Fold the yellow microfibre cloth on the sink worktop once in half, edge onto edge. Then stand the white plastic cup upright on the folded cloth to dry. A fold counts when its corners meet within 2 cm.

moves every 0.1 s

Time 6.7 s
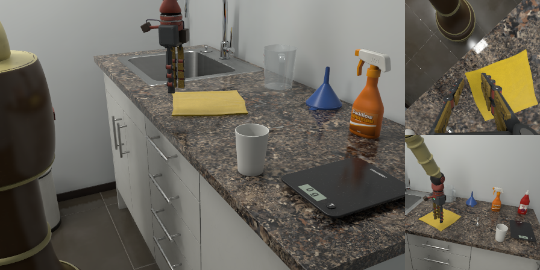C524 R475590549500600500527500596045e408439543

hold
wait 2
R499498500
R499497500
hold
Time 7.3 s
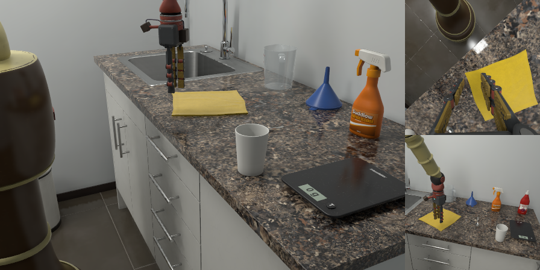C524 R475589549500600500527500596045e407439543

R498497500
hold
hold
R500509498
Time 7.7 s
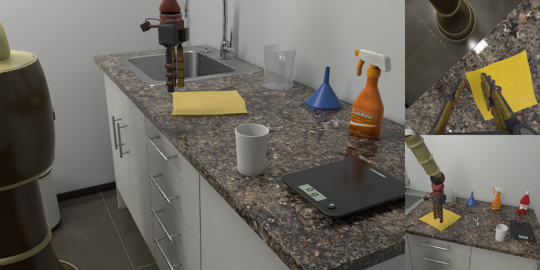C524 R475589549500600500527500596045e407439543

R501520495
R502528494500501500500
R502529495500501499500
R500527497
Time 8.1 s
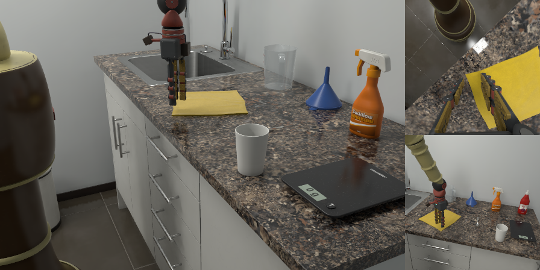C524 R476600547500600500528500596045e414446542

R499521499
R499513500
R498508500
hold
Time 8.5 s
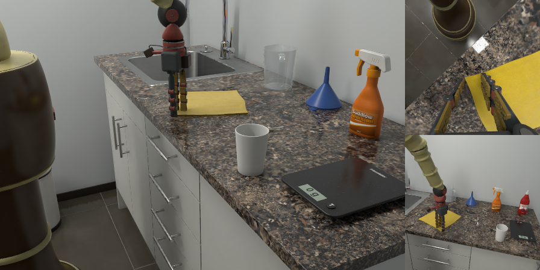C524 R476608546500600500527500596045e418450542

hold
hold
R499502501500500500490
R499502502500500500490
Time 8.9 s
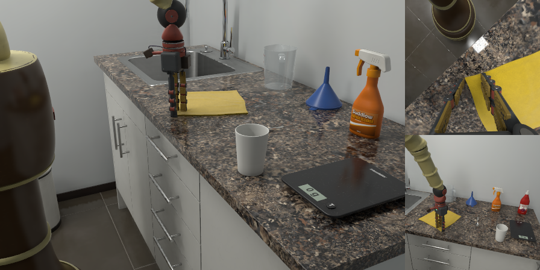C524 R476608546500600500527500596045e418451542

R499502504500500500490
R500503506
R500503507499500500490
R500503506499500501490
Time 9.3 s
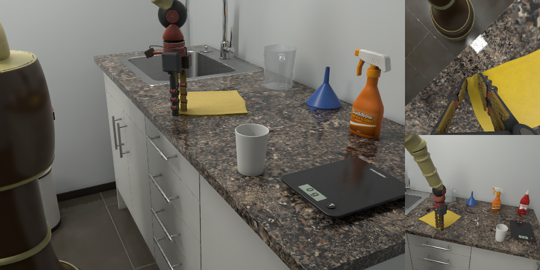C524 R477608549501600501527499596031e418451543

R500504506499500501490
R500504506499500500490
R499504503499500500490
R498503500500500500491
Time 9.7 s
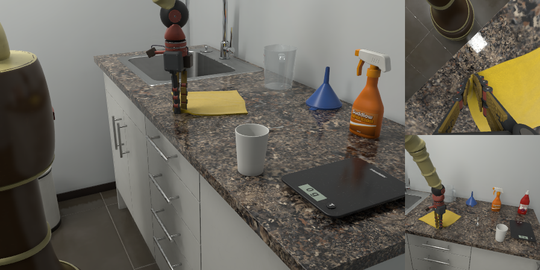C524 R478608551500600500527500596015e419452545

R498503499500500500492
R498503499500501500495
hold
R498503500499500500500
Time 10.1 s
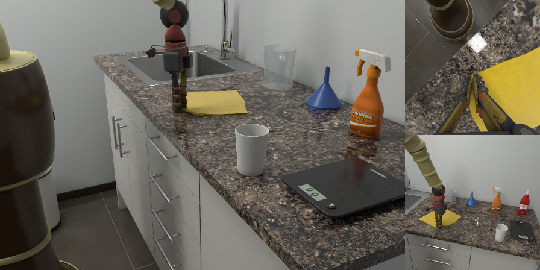C524 R477608551500600500528499596005e419452544

R499502501499500500500
R503498505500505500500
R509493510500511500490
R514489515500515500500
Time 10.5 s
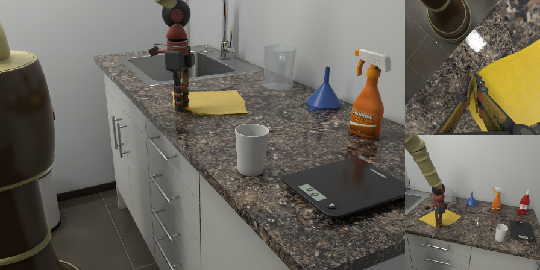C524 R480608553500600500535500594005e419452546

R517487517500518500500
R517488519500520500500
R516490521500520500500
R516493522500518499500
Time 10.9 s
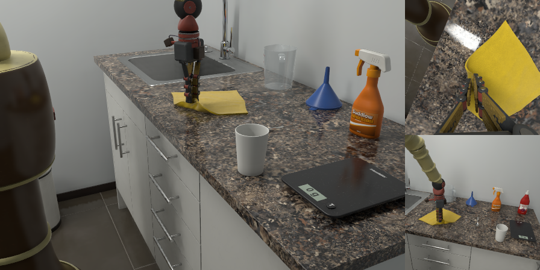C524 R488603561500600499560501580004e421453550

R515495523501516499500
R514496524501513500500
R512496526500510500500
R509496528500506499500
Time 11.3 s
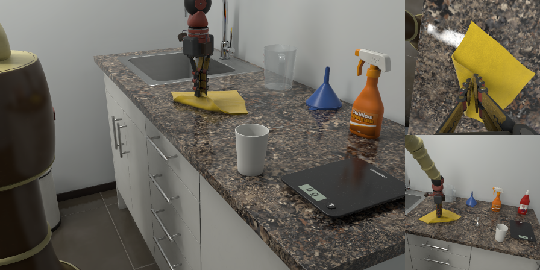C524 R494602570499600499574501568004e423456556

R506495528
R502493528501497500500
R497493527501492500500
R491492525500487500500
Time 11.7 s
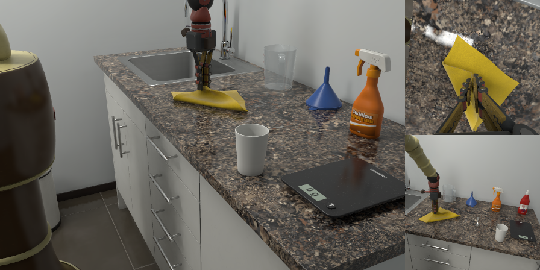C524 R496601583500600499574501568004e423457562

R485491523500482500500
R480490518501477500500
R476490513501473500500
R473490507500470500500
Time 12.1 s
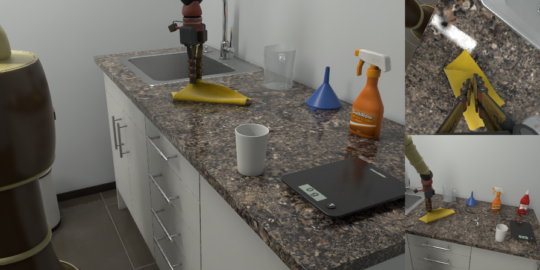C524 R490597592500600500550500586004e417453566

R471492503500470500500
R472498501500474501500
R474506500500478501500
R479515500500485501500
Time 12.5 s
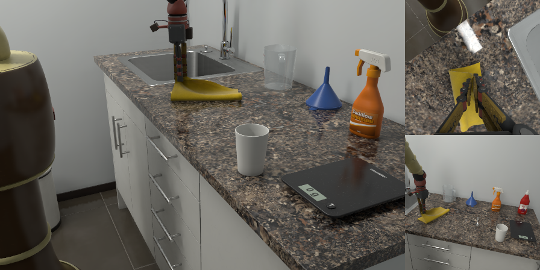C524 R476597594500600500507500600004e411448567

R483520501500492500520
R489520500
R494515500
R497508499
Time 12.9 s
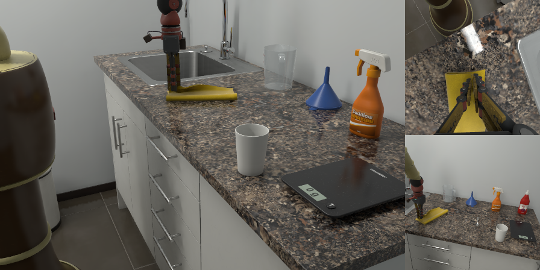C524 R471605595500600500500500600006e413452569

hold
hold
hold
hold
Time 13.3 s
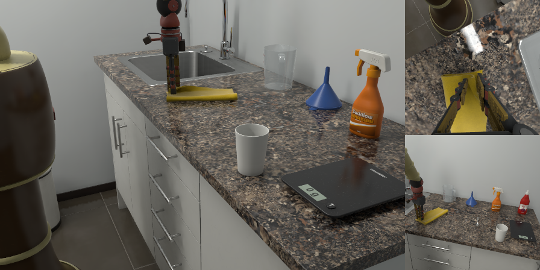C524 R471606595500600500500500600025e413452569

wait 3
R500498498
hold
R500499498
R499499498
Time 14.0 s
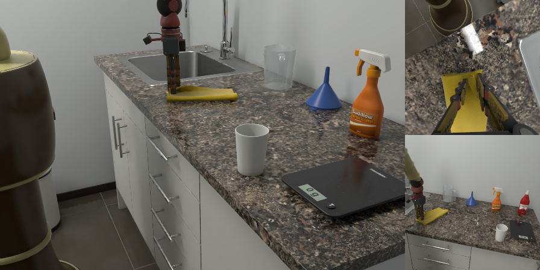C524 R471606595500600500500500600025e413452569

hold
R499498499500500500510
hold
hold
hold
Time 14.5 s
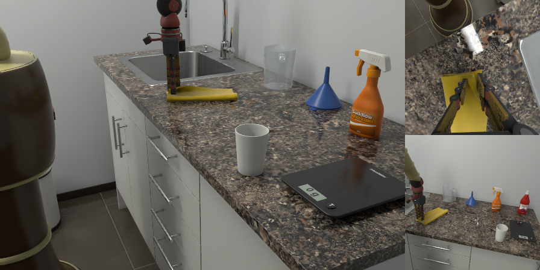C524 R471606595500600500500500600026e413452569

hold
hold
R499498500
R497497508
